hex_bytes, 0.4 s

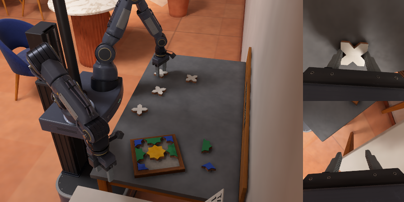R -203 914 750, 0 100 1, 72 0 -69, 60. L 30 1028 1619, 0 100 0, -64 0 -77, 55. Base. Camera 1044, -2 61 79, 100 3 0

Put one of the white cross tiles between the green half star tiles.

8008008008008008007497FE8027B68008008009A1800800800
